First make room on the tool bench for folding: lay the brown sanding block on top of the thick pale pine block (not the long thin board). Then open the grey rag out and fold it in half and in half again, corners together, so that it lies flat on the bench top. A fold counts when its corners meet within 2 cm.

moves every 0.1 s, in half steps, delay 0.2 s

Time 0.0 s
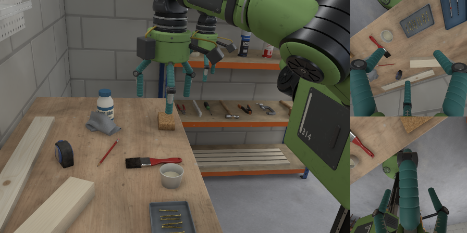C526 R526576497500600500485500599102e593519517 L498559395500600500515500401102e548515347

hold
R493512505496500500500
R480530511487502499500
R465552521476504498500
R452568528468504495500
R444580532464504495500
R440584532461504496500
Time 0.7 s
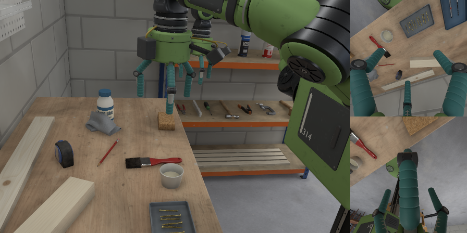C526 R521583500501599487487513598102e589526521 L498559395500600500515500401102e548515347

R440584532463504497500
R442580529463504497500e442602520
R450572527467504497500e445600512
R461558524474504497500e455568502
R470544520480504498500
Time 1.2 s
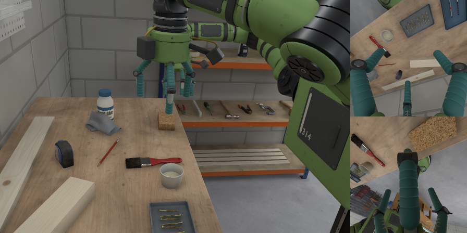C526 R508601507504591458490542590102e575548527 L498559395500600500515500401102e548515347

R475536516485504498500
R474532513487502499500
R474534513485502498500
R477530512487502499500
R484520507
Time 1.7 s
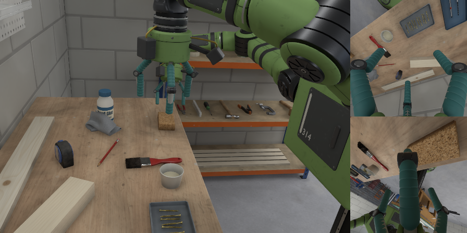C526 R502610511505584446493554584102e565549524 L499559395500600500515500401102e548515347

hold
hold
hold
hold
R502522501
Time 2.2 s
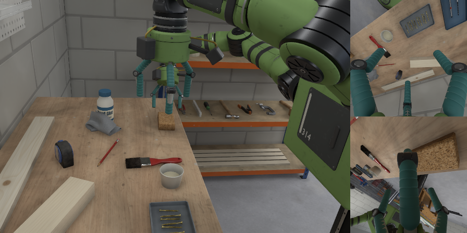C526 R500613512504582443494557582102e561549522 L498559395500600500515500401102e548515347

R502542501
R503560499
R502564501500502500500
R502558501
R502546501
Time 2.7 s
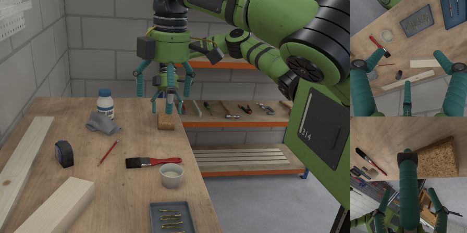C526 R500622512505582443494557582102e560551522 L498559395500600500515500401102e548515347

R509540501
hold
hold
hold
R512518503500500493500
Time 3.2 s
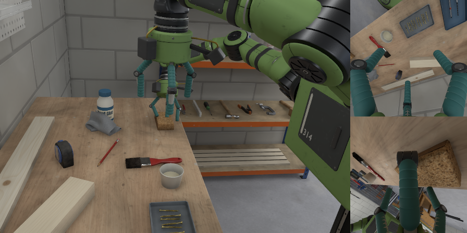C526 R499626511501582443492557582095e559553522 L499559394500600500515500401102e548515347

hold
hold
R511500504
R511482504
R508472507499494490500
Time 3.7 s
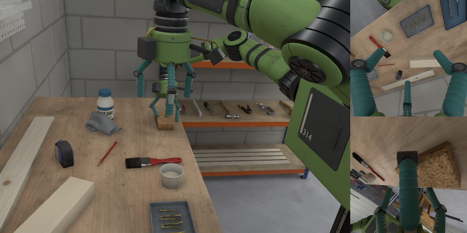C526 R499625511501582443492557582096e559553522 L499559394500600500515500401102e548515347

R502468504499488490500
R499470502498486492500
R498478499497488494500
hold
R500496500499496497500
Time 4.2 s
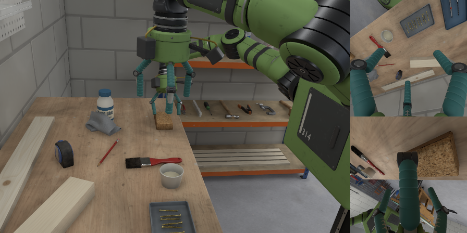C526 R500619512510581443490558581102e555551519 L498559395500600500515500401102e548515347

hold
hold
R500500500
R498502499
R491514499501502505500
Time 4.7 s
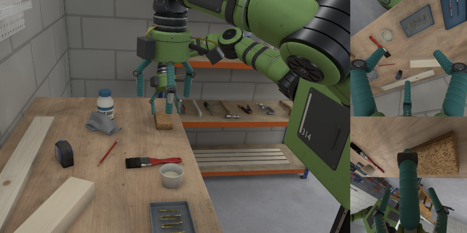C526 R500619512512581443489558580102e554550519 L498559395500600500515500401102e548515347

R484530500502504508500
R488544500
R493548500501504503500
R497536501
hold
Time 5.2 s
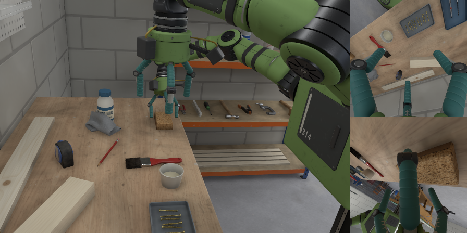C526 R498626512508582443489557581102e553553518 L498559395500600500515500401102e548515347

hold
hold
R502500501500500500460
R502500501500500500460
R500500500500500500460
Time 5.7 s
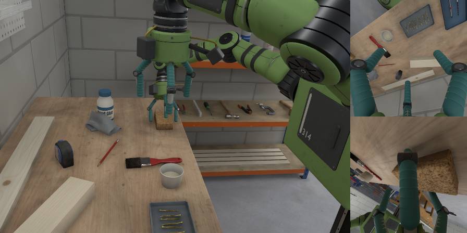C526 R498628512508582443489557581102e552554518 L498559395500600500515500401102e548515347

R500500500500500500460
R500502500500500500460
R500502500500500500460
R500502500500500500460
hold
hold
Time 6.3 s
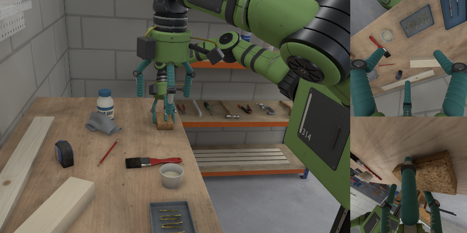C526 R498628512508582443489557581071e552554518 L498559395500600500515500401102e548515347

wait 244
R504476498
R512456495500504500500
R522454490500508500500
R533472487500512500500
R535486483500512500500e582538538
R537490484498514499500e586570536
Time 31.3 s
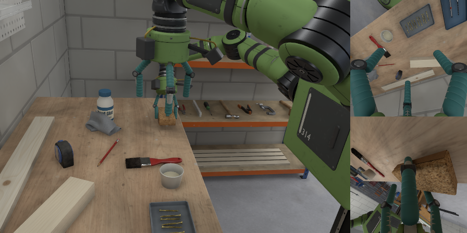C526 R501621511505582444493557582071e561552523 L498559395500600500515500401102e548515347

R533494480498512499500e580602525 Le499498502
R532494477497512501500e566628510
R540494467499516502500e564648493
R552490466500524500500e571642481
R562488464501530498500e577616475
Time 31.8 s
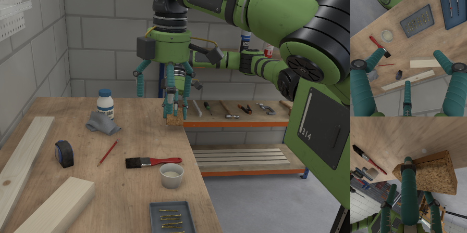C526 R509619506499582442501558582071e579575527 L498559395500600500515500401102e548515347

R554484446501530498500e567580476
R534482425500528500500e548550481
R495482405498520499500
R459484395498514499500
R434486390498508499500
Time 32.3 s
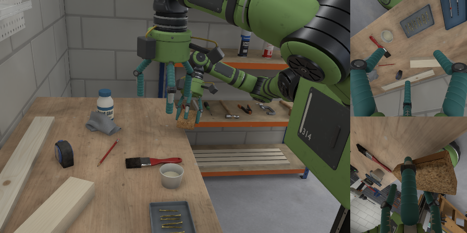C526 R518616493486582445519557580071e592594522 L499559395500600500515500401102e548515347

R424486391498506499500e425444514
R435488409497504501500e431440511
R449490429499504502500
R460492445499504502500
R464494451497504501500e459466499
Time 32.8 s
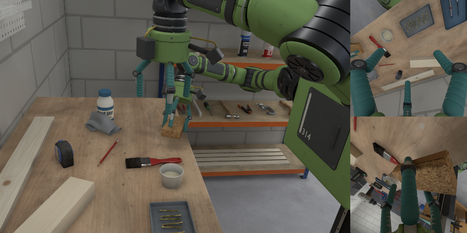C526 R504613471484582446523557579071e577581525 L498559395500600500515500401102e548515347

R457494450497506501500e447518481
R452494440e432568458
R444494429500504500500e418580441
R438492416500506500500e406568427
R431488404502506501500
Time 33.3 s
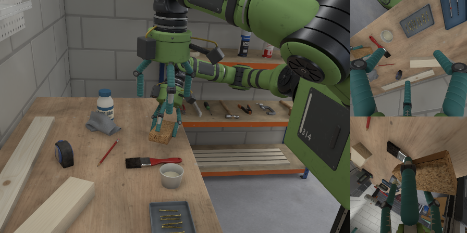C526 R494612458482582445526558578071e563586520 L498559395500600500515500401102e548515347

R426486397502506501500
R423486393501506503500
R422486395499508502500
R424488396499508502500
R424486396499508502500
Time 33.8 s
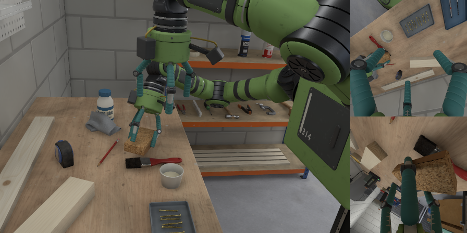C526 R477609435480582447529557577071e541594500 L498559395500600500515500401102e548515347

R424488396499508502500
R424488396499508502500
R424488396500508500500
R421488397499508502500
R421488397499508502500
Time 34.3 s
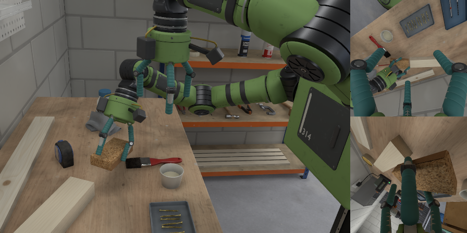C526 R460606411477582448534557575071e525589476 L498559395500600500515500401102e548515347

R425490401
R430490409499506502500
R442494425501506503500
R452496442501506503500
R471498467
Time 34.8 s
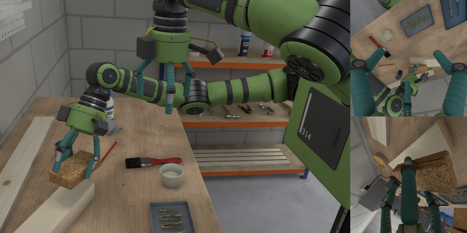C526 R444603389475582449537557574071e518576450 L498559395500600500515500401102e548515347

hold
hold
R498504503
hold
hold
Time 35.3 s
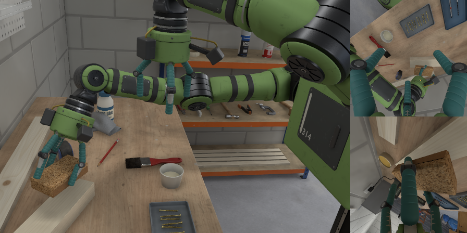C526 R440603385473582449537557573071e517570443 L498559395500600500515500401102e548515347

R501500498
hold
hold
hold
hold
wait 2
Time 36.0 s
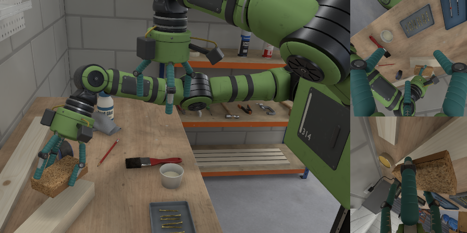C526 R440603384473582449537557573071e517570443 L498559395500600500515500401102e548515347

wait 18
R500520500
R500540500
R500558500498502499500
R498560499
R499552502
R500538500
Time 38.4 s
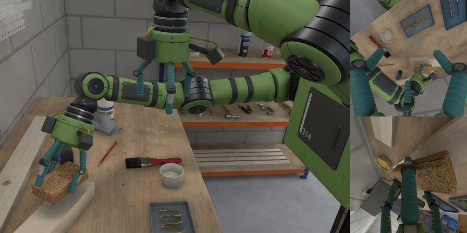C526 R440610384473582449538557572071e518575443 L498559395500600500515500401102e548515347

R500520500
R500510500501500498500
hold
hold
hold
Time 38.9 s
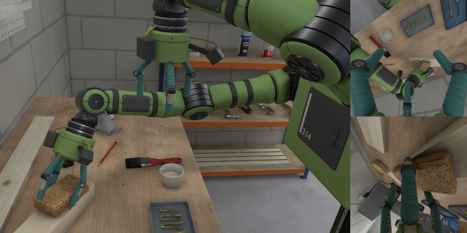C526 R440617384473582449538557572071e519577442 L498559395500600500515500401102e548515347

hold
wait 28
R500500500500500500531
hold
hold
hold
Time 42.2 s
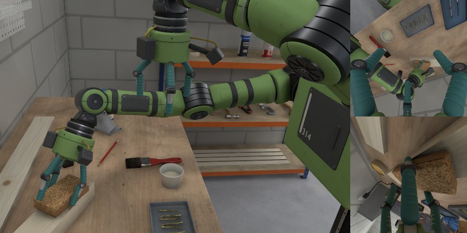C526 R440617384474582449539557572083e519577442 L498559395500600500515500401102e548515347

hold
hold
R500498500
R500480500
R500454500
R503428515503500499500
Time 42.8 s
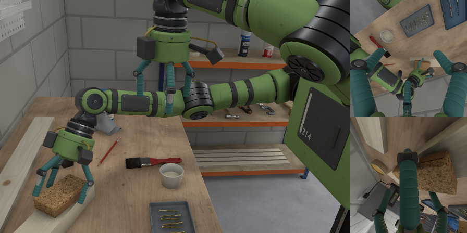C526 R440616384474582449539557572102e519576442 L498559395500600500515500401102e548515347

R507418539507500500500
R515436574514500499500
R522464603523500497500e495498576
R524490622525500496500
R525500628526500494500
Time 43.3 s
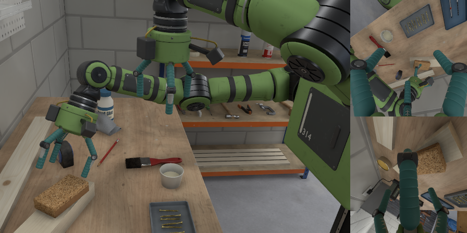C526 R442601395474586456539551576102e517573451 L498559395500600500515500401102e548515347

R525502628526500494500
R525502628527500493500
R524504630529500494500
R522506630526498494500
R517510630526494494500
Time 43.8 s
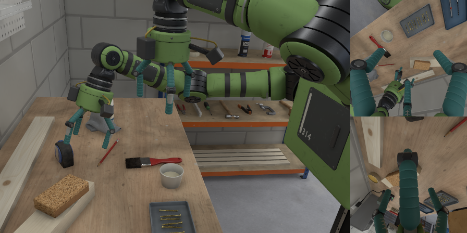C526 R448601424477594474541533585102e519574468 L498559395500600500515500401102e548515347

R510514631525486493500
R504516629525480493500
R499518629523478492500
R499520626523476492500e514478540
R499520626523476492500
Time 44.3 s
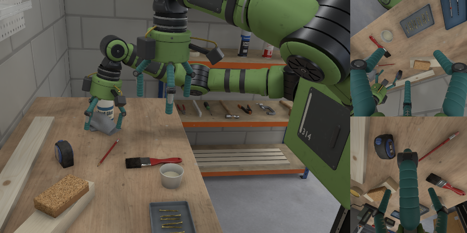C526 R450604453482598491532515594102e522573481 L498559395500600500515500401102e548515347

R499518622522478494500
R498516612521482496500
R498514591518484497500
R498510571513488498500
R500506544508492498500
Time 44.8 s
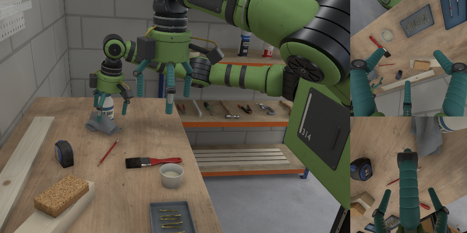C526 R450608480487599504516498599102e524569487 L498559395500600500515500401102e548515347

hold
hold
hold
hold
hold
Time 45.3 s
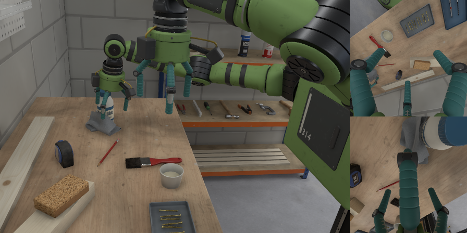C526 R450609485488599507513494599102e524568488 L498559395500600500515500401102e548515347

R498520515500500500460
R496540530502500501460
R496562546503502499460
R495572548503500499460
R496570539500500500460
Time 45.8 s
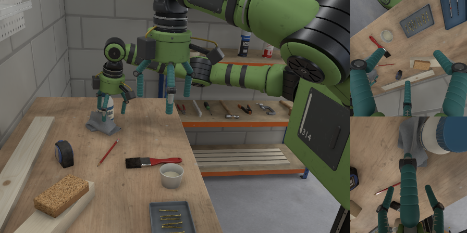C526 R449615489488599508513494599062e525570488 L498559395500600500515500401102e548515347

R497562526500500500500
R497538512
hold
hold
hold
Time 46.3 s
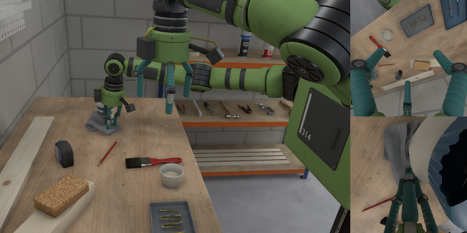C526 R449626495489599508513493599023e525574487 L498559395500600500515500401102e548515347

hold
R500504500
R500510500
R500514500
R500514500
R500514500
R500514500
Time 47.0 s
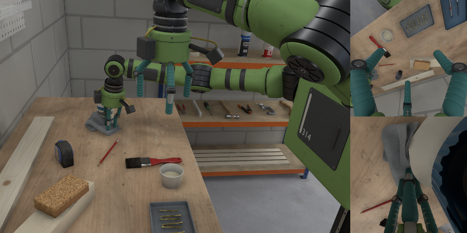C526 R449628495489599508513493599023e525575487 L498559395500600500515500401102e548515347

R500516500
R500520500
R497502501
R499502502
hold
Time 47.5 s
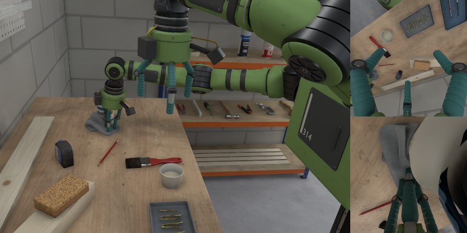C526 R449629495488599508513493599023e525575486 L499559394500600500515500401102e548515347

R500504500
hold
hold
R499504502500500500490
R499504502500500500490
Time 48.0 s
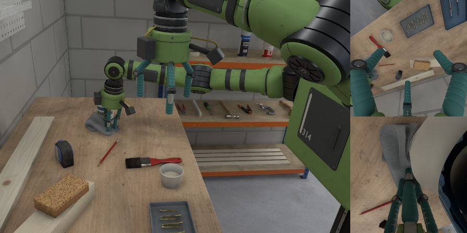C526 R449629495489599508513493599023e525575487 L499559395500600500515500401102e548515347

R502504501500500500490
R500504500500500500494
R500504500500500500494
hold
R499504502
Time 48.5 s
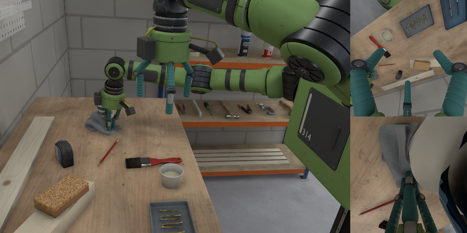C526 R449629495489599508513493599004e525575487 L498559395500600500515500401102e548515347

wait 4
R499506502
hold
hold
R500504500
hold
hold
R499506502
hold
hold
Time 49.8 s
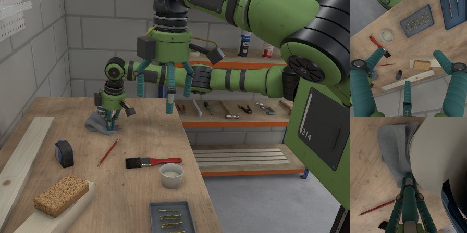C526 R449629495488599508513493599004e525575487 L499559395500600500515500401102e548515347

R499504502
hold
hold
R500506500
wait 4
R499504502
hold
R499506502
hold
hold
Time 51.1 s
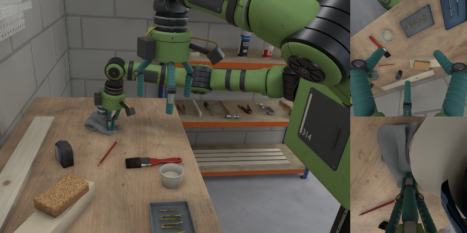C526 R449629495488599508513493599004e525575487 L499559395500600500515500401102e548515347

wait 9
R499504502
hold
R499506502
hold
hold
hold
hold
hold
hold
hold
R505482496 L497500501500500500460
R510456490501500503500 L497500501500500500460
R515434486501500505500 L499500502500500500460
R519424483501502505500 L502500501500500500460
R525418484499506506500 L503500499500500500464
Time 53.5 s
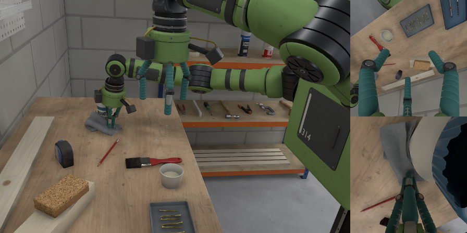C526 R450623494487599509513493599004e527575491 L498559395500600500515500401062e548515347

R530410488499512506500
R537400492498518508500
R542390492498524508500
R549386491495526509500e521460535 L502500501
R552384491495526509500e523444536 L505502503
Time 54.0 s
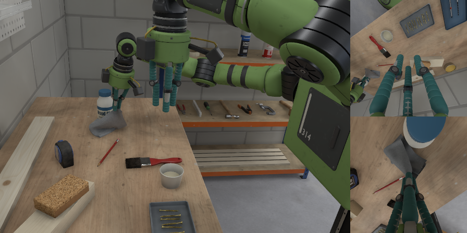C526 R457602491482598510523494597004e532571499 L498559395500600500515500401027e548515347

R558388492494528510500e529436542 L512510507503502502500
R563392490494532510500e537436540 L521518512505504503500
R573400489490536513500e546436545 L529526517510508503500
R579404490490538513500e551442543 L536532521511508504500
R582408490488540514500e553446540 L542534524513508505500
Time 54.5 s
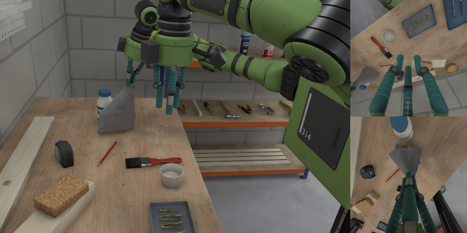C526 R470577489475596511545501589004e539558508 L501562397499600503513503401027e549515344

R582410490488540514500e547444530 L543538525513510505500
R581410487488540514500e551444527 L543538525513510505500
R580414486488540514500e554436522 L543538525514510504500
R578428478486540513500e551438516 L541536526513508505500
R574442469483540509500e545444510 L539536525511510504500
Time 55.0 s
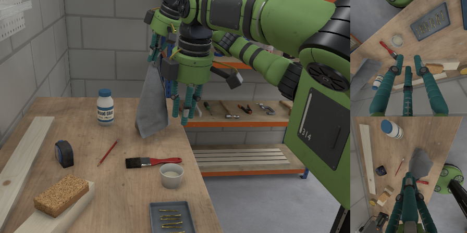C526 R489557486467594512569515571004e551545515 L511570402495599513505513401027e550514335

R566462457481540505500e530458504 L539534525511510504500
R560476449478538501500e519468499 L537534524511510504500
R557488441478538501500e509476496 L537534524510508506500
R557488438478538501500e510474494 L536534525510508506500
R557490438477538500500e513470494 L536534525510508506500
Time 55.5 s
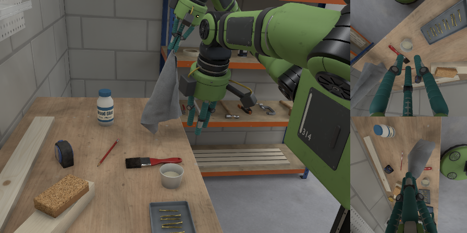C526 R504548477465593509586527544004e558536517 L520578408492597522497522402027e551515331

R557490441477538500500 L537532524510510506500
R554490443478536501500 L535530523509508505500
R548492449481532501500 L530528520509508505500
R537494459486526501500 L523524516507506504500
R526496471489518498500 L516518512505504503500
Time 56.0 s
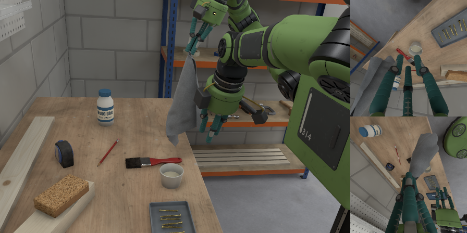C526 R516546463466594504593534513004e560530515 L528585413489595530490529405027e551515330

R514496483494510499500 L509510508
R507498492496504500500 L505504503503502499500
R501500498
hold
hold
